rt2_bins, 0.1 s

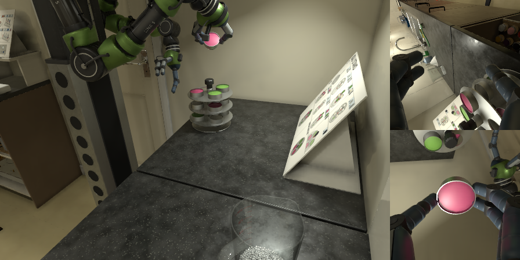R 433 54 1205, -31 67 -68, -95 -27 17, 44, tips 0 -31 145, 12 31 146, -12 31 146. L 225 77 1041, 19 -83 -52, 13 54 -83, 89, tips 0 54 146, 12 -52 147, -12 -52 147. Base. Camera 771 -762 1353, -41 78 -48, 90 43 -7

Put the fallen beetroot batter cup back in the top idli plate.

0 125 137 125 121 120 133 195 128 128 128 128 128 128 128 128 128 127 135 125 140 121 124 72 128 129 128 128 127 128 128 127 128 128 128 128
